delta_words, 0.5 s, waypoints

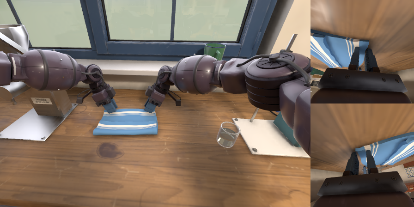R -29 381 526, -48 88 -5, 2 -5 -100, 23. L -198 383 522, 34 94 -4, -1 5 100, 18. Head 4 34. Camera 1282, 0 56 83, 100 0 0

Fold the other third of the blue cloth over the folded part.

R down 2 near 4 tipaway 0 close 19 L down 3 near 4 tipaway 0 close 13
